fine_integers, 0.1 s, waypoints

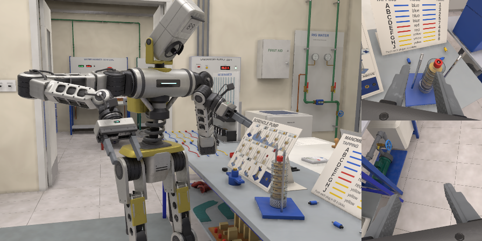R 455 -358 257, 72 1 -70, 1 -100 0, 65. L 405 170 305, 69 52 -50, 60 -80 0, 36. Base. Camera 1248 -731 476, -81 57 -13, 57 82 1
45516,-35819,25721,-28873,-62,-12241,6518,40530,17007,30473,-23535,-7799,-13512,3591,0,0,0

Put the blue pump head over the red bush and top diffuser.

45496,-35836,25731,-28867,-60,-12253,6518,40525,16982,30480,-23580,-7684,-13666,3591,1,1,822
